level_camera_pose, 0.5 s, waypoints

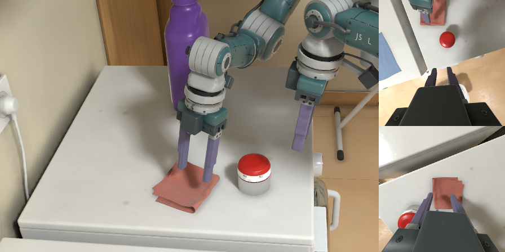R -46 684 843, -18 98 -5, -80 -12 59, 46. L 139 595 797, -15 99 6, 38 0 92, 26. Camera 749, -5 57 82, 100 8 0
R488671461482598495420488559046 L535649449485599506538500592026

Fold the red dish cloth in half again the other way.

R475672463481597487438499579046
